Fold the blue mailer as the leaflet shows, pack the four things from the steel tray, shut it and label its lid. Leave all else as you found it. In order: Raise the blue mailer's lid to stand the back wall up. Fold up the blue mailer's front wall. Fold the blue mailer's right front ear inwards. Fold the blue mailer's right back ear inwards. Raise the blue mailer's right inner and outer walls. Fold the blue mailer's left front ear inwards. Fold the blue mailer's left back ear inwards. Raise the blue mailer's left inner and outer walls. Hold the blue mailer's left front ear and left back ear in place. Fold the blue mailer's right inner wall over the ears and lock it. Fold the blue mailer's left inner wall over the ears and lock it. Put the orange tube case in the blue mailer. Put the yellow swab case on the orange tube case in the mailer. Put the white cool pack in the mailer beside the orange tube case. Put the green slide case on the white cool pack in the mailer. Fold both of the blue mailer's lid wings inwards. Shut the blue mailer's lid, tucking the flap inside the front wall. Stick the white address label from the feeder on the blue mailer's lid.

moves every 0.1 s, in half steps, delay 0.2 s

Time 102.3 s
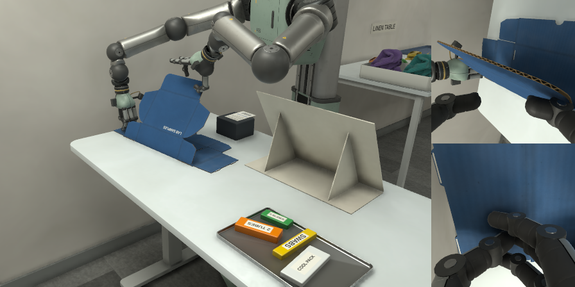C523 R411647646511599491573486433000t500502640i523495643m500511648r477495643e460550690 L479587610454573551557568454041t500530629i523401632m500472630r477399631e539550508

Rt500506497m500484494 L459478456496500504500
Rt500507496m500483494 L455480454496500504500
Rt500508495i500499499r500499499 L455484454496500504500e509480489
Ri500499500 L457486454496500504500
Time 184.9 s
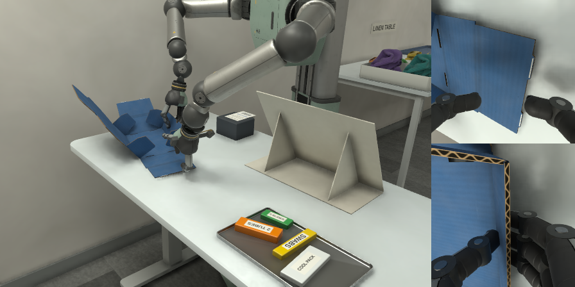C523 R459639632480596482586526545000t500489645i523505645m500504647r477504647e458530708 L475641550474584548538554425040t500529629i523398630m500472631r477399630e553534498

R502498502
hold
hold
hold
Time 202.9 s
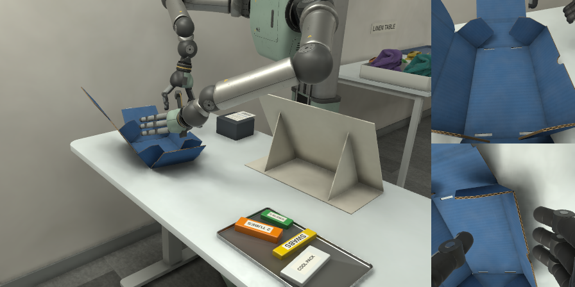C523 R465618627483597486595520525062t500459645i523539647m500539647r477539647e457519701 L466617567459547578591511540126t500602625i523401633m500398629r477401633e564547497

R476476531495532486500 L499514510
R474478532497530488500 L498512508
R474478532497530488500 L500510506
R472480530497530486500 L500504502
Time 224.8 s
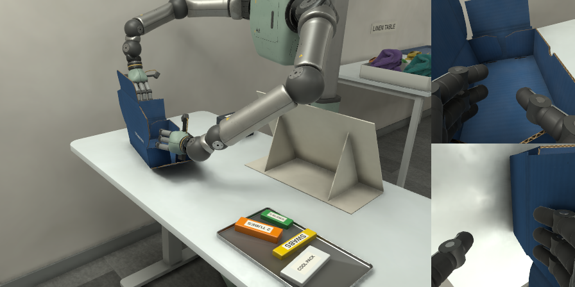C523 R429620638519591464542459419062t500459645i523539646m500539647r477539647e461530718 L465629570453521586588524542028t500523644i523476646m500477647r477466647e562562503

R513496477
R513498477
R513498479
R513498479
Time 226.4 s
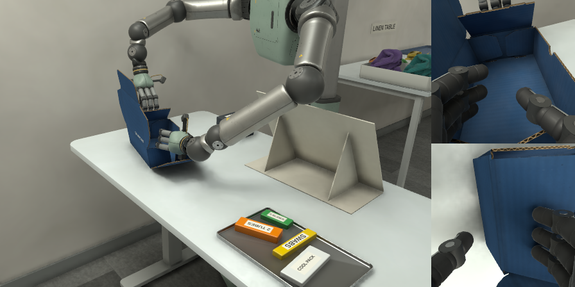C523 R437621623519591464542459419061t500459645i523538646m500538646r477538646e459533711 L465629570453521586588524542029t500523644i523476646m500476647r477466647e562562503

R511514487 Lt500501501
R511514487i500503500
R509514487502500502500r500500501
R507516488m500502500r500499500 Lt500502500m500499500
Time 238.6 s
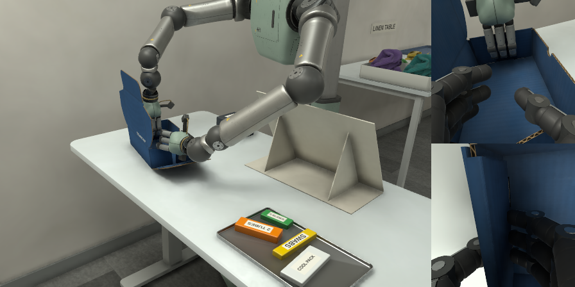C523 R438643620492599514546516413004t500490643i523512645m500512645r477512644e459537672 L465630570454521586588523542019t500519643i523482646m500482646r477468646e562562504

L502508502504500494500t500513506i500490503m500491503r500509501
R500500502500500500500 L500500502500500500500t500515507r500509502
Lr500509502
Lt500508503m500496501r500508501
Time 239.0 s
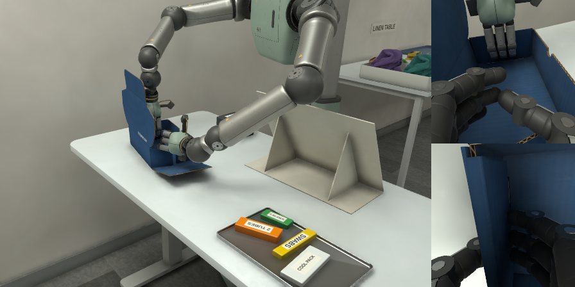C523 R438643620492599514546516413004t500490643i523512645m500512645r477512644e459537672 L465630570454521586588522542000t500505639i523492643m500490644r477477645e561562504

hold
hold
hold
R500506502 L502502502r500501499
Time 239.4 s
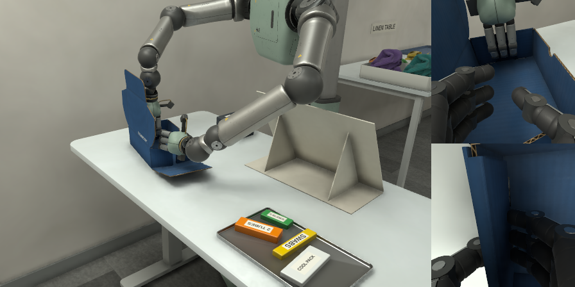C523 R438643620492599514546516413005t500490643i523512645m500512645r477512645e459537672 L464629570454521586588523542018t500519644i523482646m500483646r477484647e562562504

R500512502
R500518504 Lr500500499
R500520504 Lr500499499
R500522504
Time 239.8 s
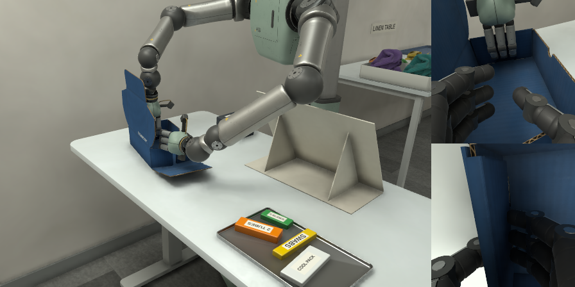C523 R438643620492599514546516413004t500490643i523512645m500512645r477512645e459537672 L465629570454521586588523542019t500519645i523482646m500483647r477485647e562562504

R500524504 Lr500499500
R500524504 Lr500499500
R500522504
R502522504 Lr500499500
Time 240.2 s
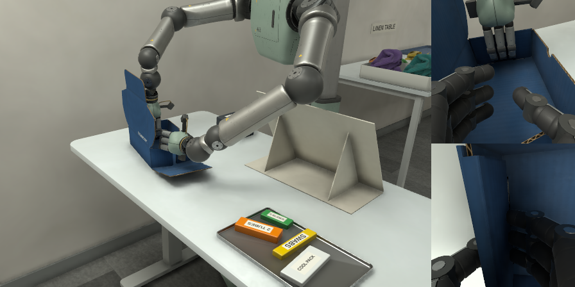C523 R438644619492599514546516413004t500490643i523511645m500511645r477511644e459538672 L465629571454521586588523542019t500519645i523482646m500483647r477483646e561562504

R502524504
hold
R502520504 Lr500499500
R502522504
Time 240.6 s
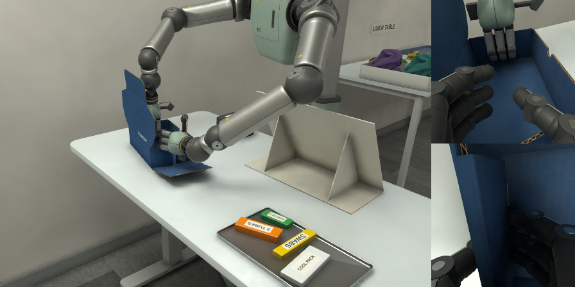C523 R438645619492599514546516413004t500489643i523511645m500511645r477511644e459539671 L465629571454521586588523542019t500519645i523482646m500483647r477482646e561562504

hold
R502522504 Lt500501500
hold
Lt500501501r500499501
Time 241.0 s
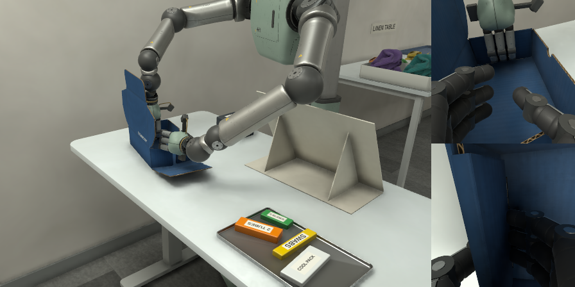C523 R438646619491599514546516413004t500489643i523511645m500511645r477511644e459539671 L465629571454521586588523542019t500519645i523482646m500483647r477482646e562562504

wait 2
L500490498
L502476498
L500466496
L500468498t500499499r500501499
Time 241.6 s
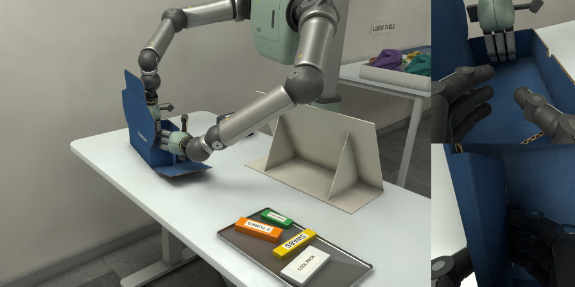C523 R438646619491599514546516413004t500489643i523511645m500511645r477511644e460539671 L465629570454521586588522542020t500520646i523482646m500483647r477481647e562562504

L500478498
L498488500
hold
hold
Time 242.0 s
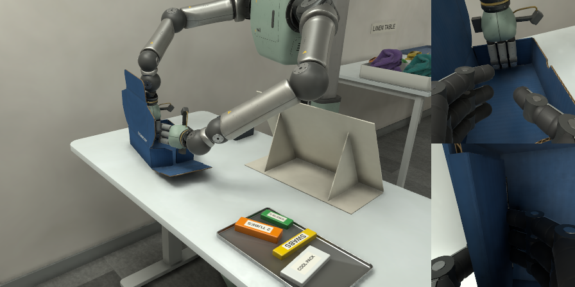C523 R438646619491599514546516413004t500489643i523511645m500511645r477511644e460539671 L465623569454521586588522542019t500520645i523482646m500483647r477482647e564559501

hold
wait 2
L500502504
hold
hold
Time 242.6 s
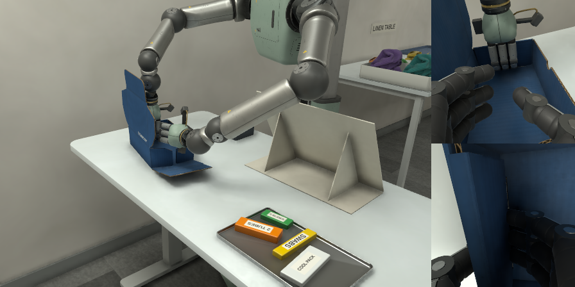C523 R438646619491599514546516413004t500489643i523511645m500511645r477511644e460539671 L465622569454521586588522542019t500519645i523482646m500483647r477482646e564559501

L506482492490508505500t500501500i500499500m500498500r500499500
L511464479478514509500t500505500i500495500m500495500r500495500
L511462473475516511500t500508500i500492500m500492500r500492500
L512466473474520509500t500511500i500489500m500490500r500489500
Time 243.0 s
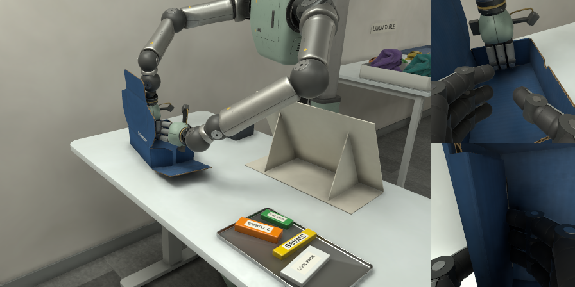C523 R438646619491599514546516413004t500489643i523511645m500511645r477511644e460539671 L466620568456524587589527537020t500520645i523482646m500482647r477482646e564557501

L512468471474520509500t500512500i500489500m500488500r500488500
L512466471475520511500t500513500i500488500m500488500r500488500
L514474469474520509500t500512500i500489500m500489500r500489500
L512482467474520509500
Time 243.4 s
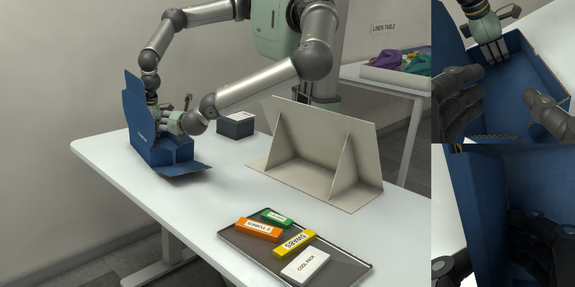C523 R438646619491599514546516413004t500489643i523511645m500511645r477511644e460539671 L469613562466538586590540519042t500530645i523470646m500470647r477470646e564545497

L514492467474518509500e486458495
L516496469474518509500m500498500
L516498469474520509500
L514498469476520509500
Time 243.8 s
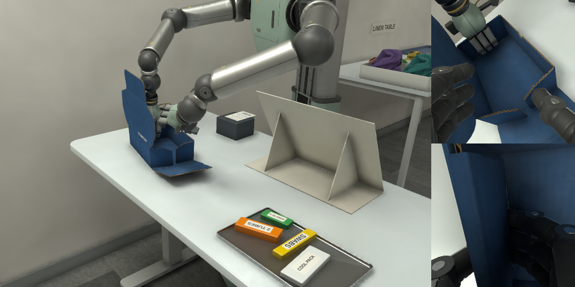C523 R438646619491599514546516413004t500489643i523511645m500511645r477511644e459539671 L473610554474552581588548497060t500540645i523462646m500462647r477462646e563536495

L514496469475518511500
L516496469475518511500
L516496467474518509500
L516496465474520509500
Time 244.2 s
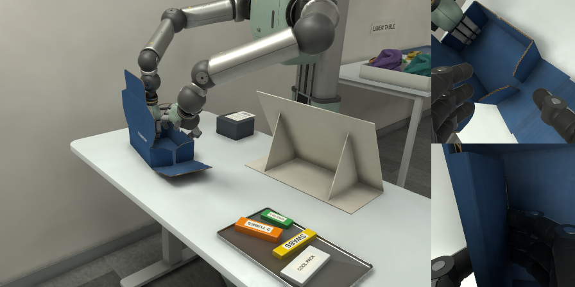C523 R438646619491599514546516413004t500489643i523511645m500511645r477511644e459539671 L476610546480565574581553476061t500540645i523461646m500462647r477461646e562528495

L518500469474520509500
L520502469474518509500
L520500469474518509500e504472500
L518500467474518509500
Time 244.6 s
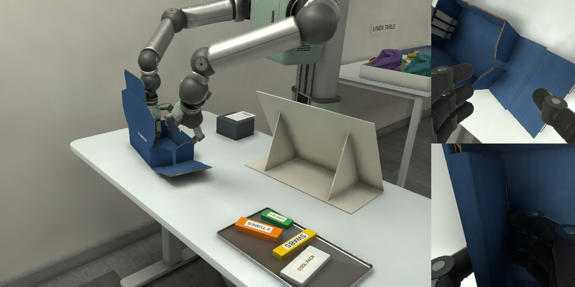C523 R438646619491599514546516413004t500489643i523511645m500511645r477511644e459539671 L481610538485576563572552454061t500540645i523461646m500462647r477461646e563523494

L518500467474520509500
L518502467474520509500
L520514469475518511500
L522528467475518511500
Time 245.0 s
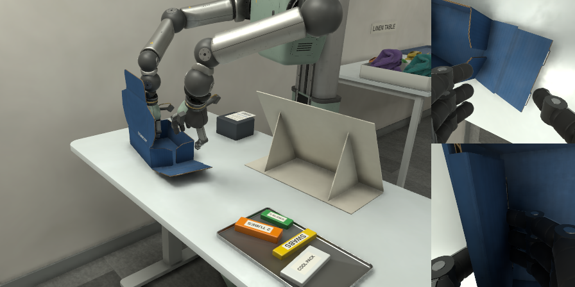C523 R438646619491599514546516413004t500489643i523511645m500511645r477511644e459539671 L485610530486586549560547435061t500540645i523461646m500462647r477461646e565518494

L522536463474518509500
L518532463476516509500e512512497
L511520479484510505500
hold
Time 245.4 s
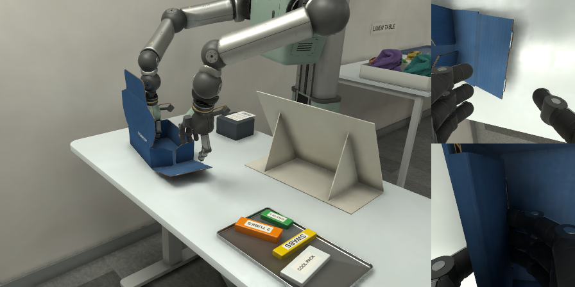C523 R438646619491599514546516413004t500489643i523511645m500511645r477511644e459539671 L489616523485592536548538421061t500540645i523461646m500462647r477461646e568517493

hold
L500498502
L500500502t500502500i500498500m500498500r500498500
L495508510498500500500t500505500i500495500m500495500r500495500
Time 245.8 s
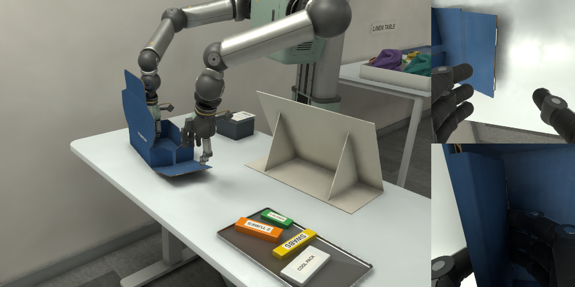C523 R438646619491599514546516413004t500489643i523511645m500511645r477511644e460539671 L491619520484594530543534417061t500540645i523461646m500462647r477461646e570518493

L489518521t500509500i500492500m500491500r500492500
L485520525496500498500t500511500i500489500m500489500r500489500
L485520525496500496500t500512500i500488500m500488500r500488500
L485518525496500498500t500513500i500488500m500488500r500488500
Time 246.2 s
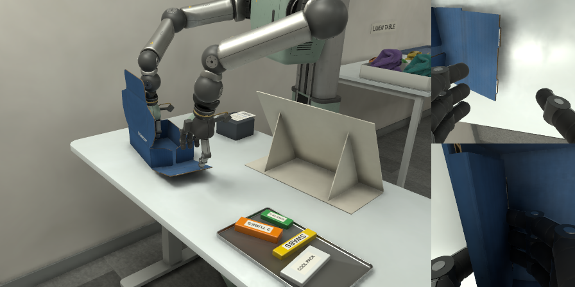C523 R438646619491599514546516413004t500489643i523511645m500511645r477511644e460539671 L489621523484594529543533416072t500545645i523456646m500456647r477456647e568519493

L487518525496500498500t500513500i500488500m500488500r500488500
L487518525496500498500t500512500i500488500m500488500r500488500
L486518527494500498500t500512500i500489500m500488500r500489500
L488518527494500496500t500513500i500492501m500488500r500488500
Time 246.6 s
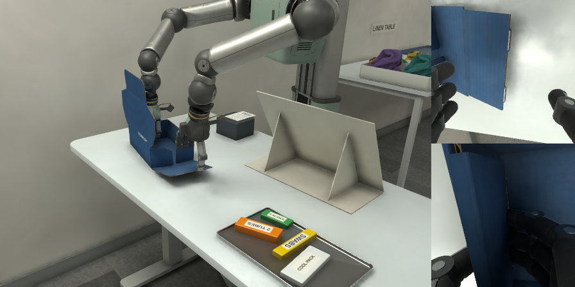C523 R438646619491599514546516413004t500489643i523511645m500511645r477511644e460539671 L486626527487596526544529415100t500559645i523442647m500441647r477441647e561520495

L488516527494500496500i500489499m500489499
L487514525494500498500t500513497i500488497m500489497r500489497
L489518525496500498500t500512495i500487495m500490495r500489495
L489524521496500498500t500514493i500488493m500489493r500487493
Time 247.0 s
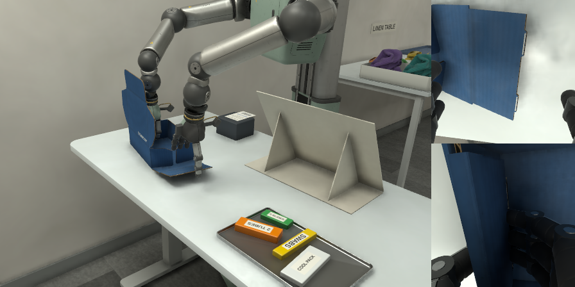C523 R438646619491599514546516413004t500489643i523511645m500511645r477511644e460539671 L483630533489597522545524414126t500572645i523428647m500427646r477428647e554522497

L491526517t500511494i500491495
L495528514498500498500t500507496
L497528514
L499530512498500500500
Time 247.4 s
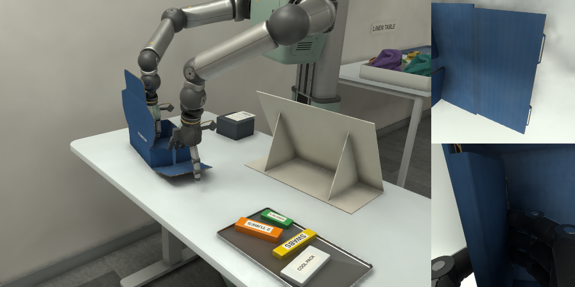C523 R438646619491599514546516413004t500489643i523511645m500511645r477511644e460539671 L481635537490598519545522413126t500586639i523416640m500416640r477415640e548524499

L498528508498500500500e480512509
L500516504
L500504502
hold
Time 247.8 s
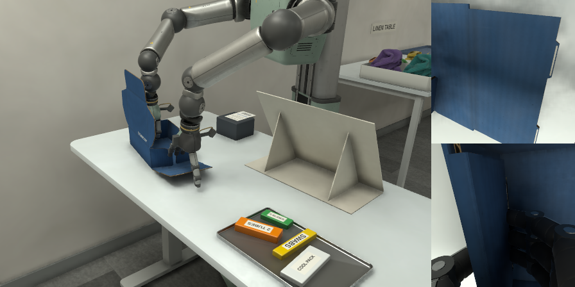C523 R438646619491599514546516413004t500489643i523511645m500511645r477511644e459539671 L481642539491598518545520413126t500588638i523414640m500414639r477414639e544527501

hold
hold
L496498506
L495500510
L495500512
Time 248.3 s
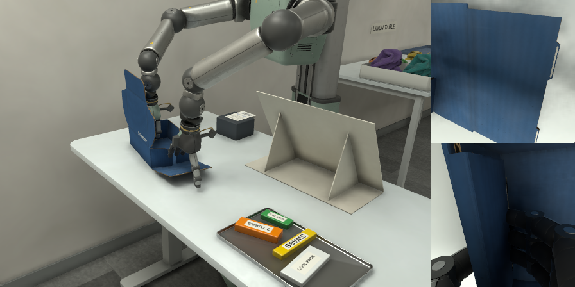C523 R438646619491599514546516413004t500489643i523511645m500511645r477511644e459540671 L481642539491598518545520413126t500588638i523414640m500414639r477414639e544527501

L495500510
L495500510
L495500512
L493500512
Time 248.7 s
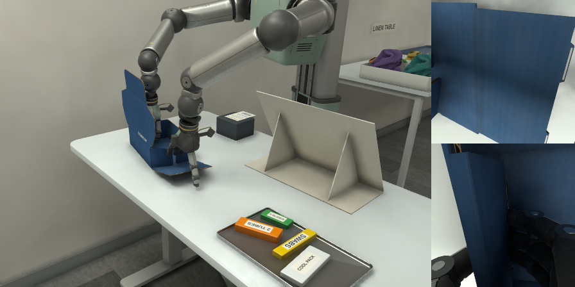C523 R438646619491599514546516413004t500489643i523511645m500511645r477511644e459540671 L479642541491598518545520413126t500588638i523414640m500414639r477414640e542528502

L493500512
L495498512
L495498512
L495500512
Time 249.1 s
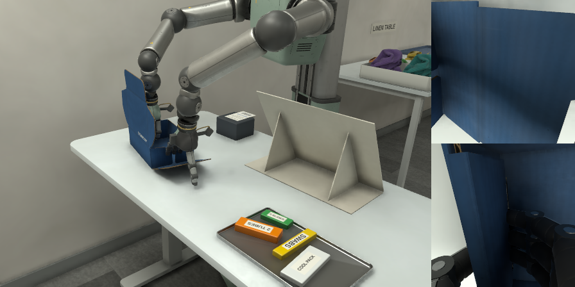C523 R438646619491599514546516413004t500489643i523511645m500511645r477511644e459540671 L478642543491598518545520413126t500588638i523414640m500414639r477414640e540528503

L495500510
L495500512
L495500512
hold
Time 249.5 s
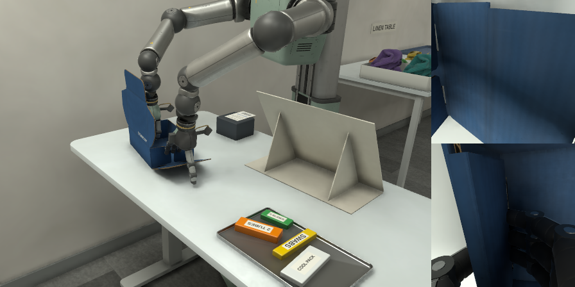C523 R438646619491599514546516413004t500489643i523511645m500511645r477511644e459540671 L477642545491598518545520413126t500588638i523414640m500414639r477414640e539529504

hold
hold
L496496506t500498501
L496492508t500497501
L496488508
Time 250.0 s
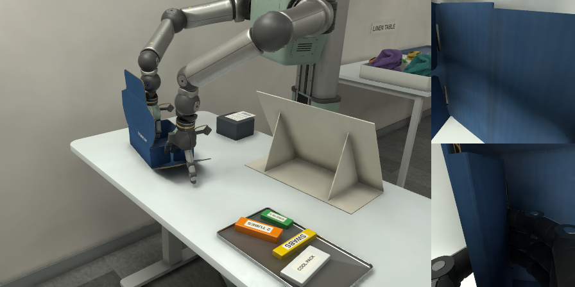C523 R438646619491599514546516413004t500489643i523511645m500511645r477511644e459540671 L477642546491598518545520413126t500589637i523414640m500414639r477414640e538529505

L496488506
L496490506
L496490508
L496488508r500499499
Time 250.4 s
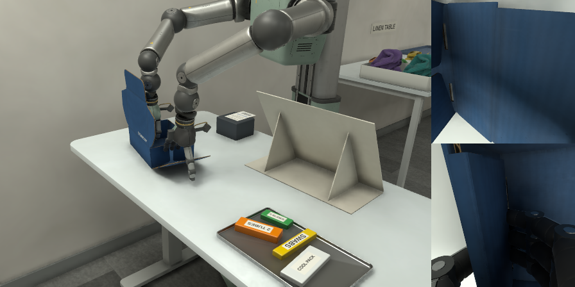C523 R438646619491599514546516413004t500489643i523511645m500511645r477511644e459540671 L476640547490598518545520413126t500587638i523414640m500414639r477414640e538528505

L496490508
L496490508i500500499
L496490508
L496490506i500503501r500501500
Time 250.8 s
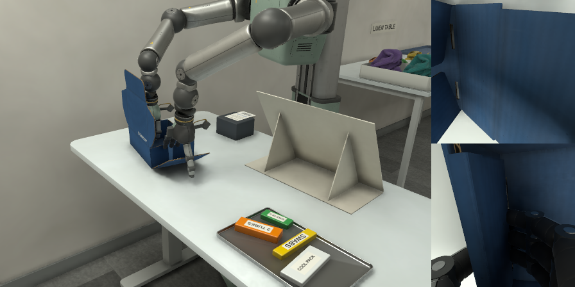C523 R438646619491599514546516413004t500489643i523511645m500511645r477511644e459540671 L476638548491598518545520413126t500587637i523414640m500414639r477415639e538527505

L496490506t500498501i500504502m500502501r500502501
L496490506
L496492508e490490507
L496492508i500501501
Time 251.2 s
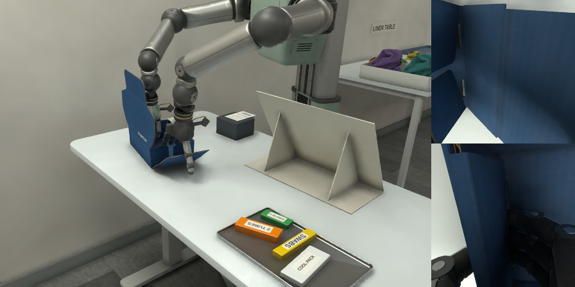C523 R438646619491599514546516413004t500489643i523511645m500511645r477511644e459540671 L475635549490598518545521413126t500586638i523417641m500415639r477416640e537526505

L496492506t500499501
L498492506
L496488508
L496488508t500502499i500495497m500498499r500498499
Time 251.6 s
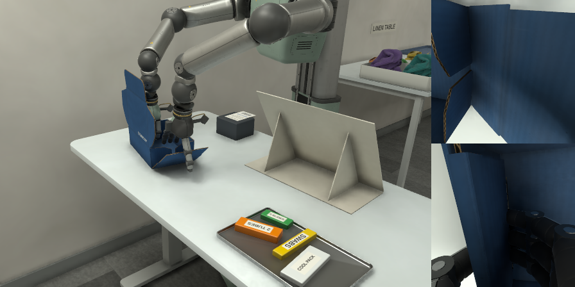C523 R438646619491599514546516413004t500489643i523511645m500511645r477511644e460539671 L474634550490598518545520413126t500586638i523419642m500416640r477416640e536524506

L496490508
L496492508t500503498
L498492508i500498499m500499500
L498490508t500502499
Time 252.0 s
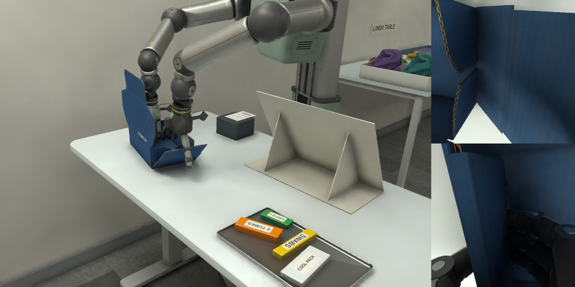C523 R438646619491599514546516413004t500489643i523511645m500511645r477511644e460539671 L473631552490598518545521413126t500587638i523415640m500415639r477415640e536523506

L496490508t500501500
L497490510t500500501
L497492510t500499501
L498496506t500498501
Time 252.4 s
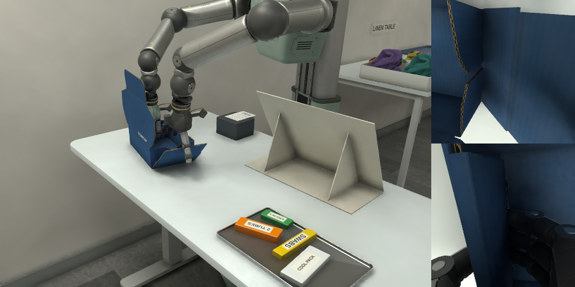C523 R438646619491599514546516413004t500489643i523511645m500511645r477511644e460539671 L473630553491598518545520413126t500589637i523414639m500414639r477415639e535522506

hold
Lt500498501
hold
L500496500i500502501m500503502r500501501
L504480494502500502500t500501500i500506504m500507504r500504503
L507466486506500504500t500501500i500509506m500510506r500508505
